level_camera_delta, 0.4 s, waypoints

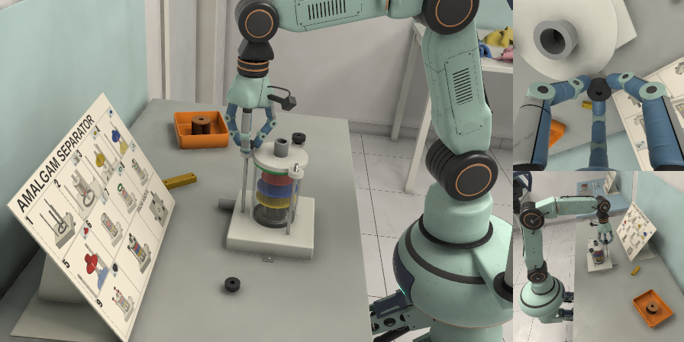R 17 478 927, 0 100 0, -93 0 -37, 23, tips 0 -19 146, 18 9 147, -17 10 146. Base. Camera 685, 4 51 86, 100 -7 0

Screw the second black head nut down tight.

R499500500500603501486t500515493i479490488m517489490 B500500500
